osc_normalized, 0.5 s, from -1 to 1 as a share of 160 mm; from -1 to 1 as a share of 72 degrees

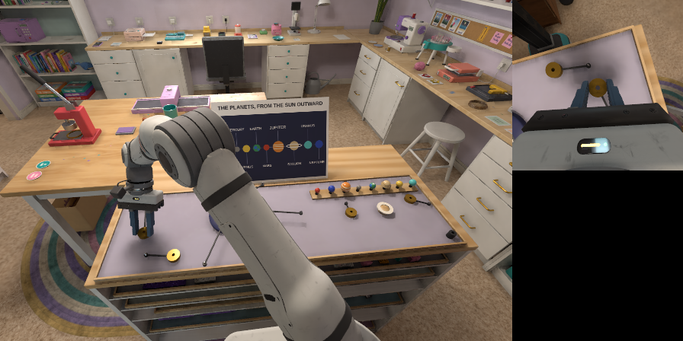R 444 420 53, -49 10 -87, 20 98 0, 33. Base. Camera 7 141 658, 73 -8 -67, -11 -99 0

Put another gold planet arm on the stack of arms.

[0.057, -0.222, 0.373, -0.004, 0.004, 0.144, 1.00, 0.000, 0.000, 0.000]
